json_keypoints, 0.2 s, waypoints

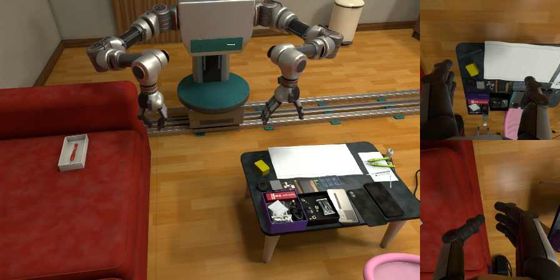R 620 -311 486, 0 0 -100, 2 100 0, 18, tips 0 -19 145, 23 17 147, 0 17 147, -23 18 147. L 641 189 483, 0 0 -100, 7 100 0, 126, tips 0 76 145, 23 -74 147, 0 -74 147, -23 -74 147. Base. Camera 1548 -210 1192, -75 9 -66, 13 99 -1
{"right": {"points": [619.9, -310.7, 606.1, 619.8, -330.3, 486.1, 620.6, -291.9, 486.0], "thumb": [0.0, -18.8, 145.0], "index": [23.0, 17.2, 146.8], "middle": [0.0, 17.3, 146.9], "ring": [-23.0, 17.6, 146.9]}, "left": {"points": [640.4, 189.2, 603.2, 645.3, 262.0, 483.1, 635.8, 116.2, 483.3], "thumb": [0.0, 75.7, 144.9], "index": [23.0, -74.0, 146.6], "middle": [0.0, -74.0, 146.6], "ring": [-23.0, -74.0, 146.6]}, "base": [0.0, 0.0, 0.000]}

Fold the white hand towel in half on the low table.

{"right": {"points": [617.8, -215.6, 606.2, 617.4, -235.1, 486.2, 618.3, -196.6, 486.2], "thumb": [0.0, -19.5, 145.0], "index": [23.0, 16.7, 146.8], "middle": [0.0, 17.0, 146.9], "ring": [-23.0, 17.1, 146.9]}, "left": {"points": [640.7, 189.8, 602.9, 645.4, 262.5, 482.8, 636.4, 116.7, 483.0]}, "base": [0.0, 0.5, 0.000]}
